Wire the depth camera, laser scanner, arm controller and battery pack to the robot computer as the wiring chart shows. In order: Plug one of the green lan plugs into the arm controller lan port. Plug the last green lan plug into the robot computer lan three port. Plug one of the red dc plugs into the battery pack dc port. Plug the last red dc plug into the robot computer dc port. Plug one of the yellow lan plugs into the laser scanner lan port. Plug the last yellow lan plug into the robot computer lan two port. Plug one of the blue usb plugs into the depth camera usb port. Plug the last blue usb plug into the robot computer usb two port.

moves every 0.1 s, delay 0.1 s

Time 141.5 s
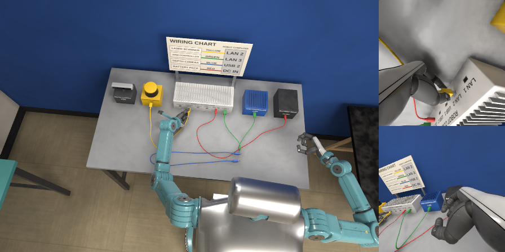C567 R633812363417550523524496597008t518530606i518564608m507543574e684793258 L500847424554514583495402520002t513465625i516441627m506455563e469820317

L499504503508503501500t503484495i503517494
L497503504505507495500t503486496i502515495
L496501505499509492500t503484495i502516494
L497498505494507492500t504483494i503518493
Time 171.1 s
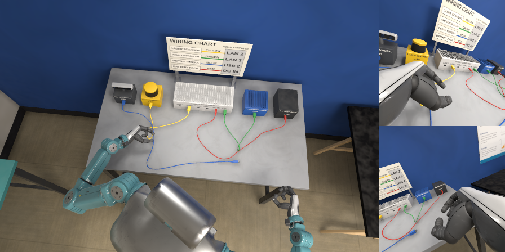C567 R601812304440550562570496572008t518530606i518564608m507543574e592793188 L454828376585551489489496401012t515472624i515434626m506457574e378807292

L506499495503504499500
hold
hold
hold
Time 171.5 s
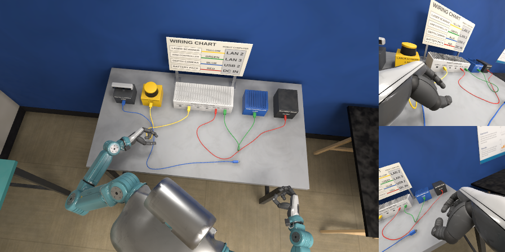C567 R601812304440550562570496572008t518530606i518564608m507543574e592793188 L457827374585550486482503402012t515472624i515434626m506457574e380809291

hold
hold
hold
L500501499
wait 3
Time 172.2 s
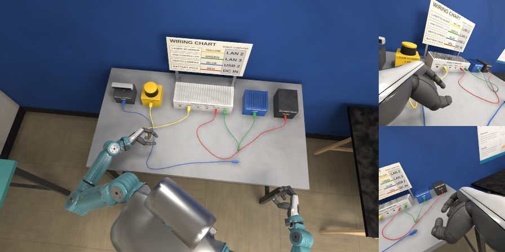C567 R601812304440550562570496572008t518530606i518564608m507543574e592793188 L457827373585550486482503402012t515472624i515434626m506457574e380809291

B501498501
B503493502
B506485505
B510477507
B513469510
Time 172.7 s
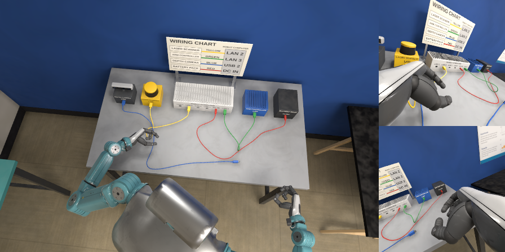C567 R603812304439550561569496572008t518530606i518564608m507543574e596793188 L458827373586550487483503401012t515472624i515434626m506457574e383809290

L501500500 B516462512
B519456514
B522451516
B524446518
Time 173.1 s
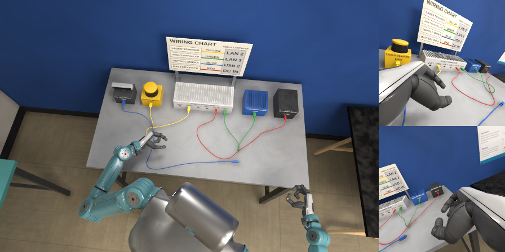C567 R619812305437550559567496574008t518530606i518564608m507543574e615793188 L471827368586550490487503401012t515472624i515434626m506457574e398809283

B525442519
B526439520
B527437520
B528436521
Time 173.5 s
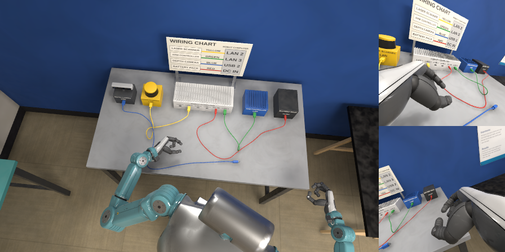C567 R642812307434550555562496578008t518530606i518564608m507543574e645793191 L492827362586550495492503400012t515472624i515434626m506457574e424809272

B528437521
B528438520
B527439520
B525442519
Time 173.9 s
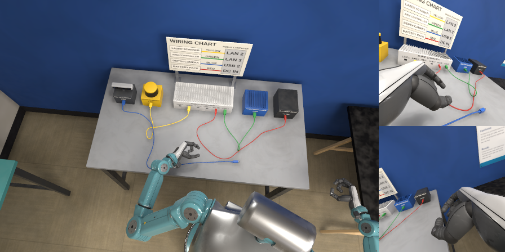C567 R669812312430550551557496582008t518530606i518564608m507543574e679793195 L515827357587550500499503400012t515472624i515434626m506457574e452809263

B523446518
B521451516
B519456514
B516462512
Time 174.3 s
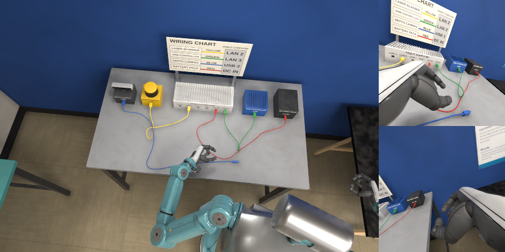C567 R691812317428550547553496585008t518530606i518564608m507543574e707793201 L535827353586550505504503400012t515472624i515434626m506457574e478809256

B513469510
B510477508
B507484505
B503492502
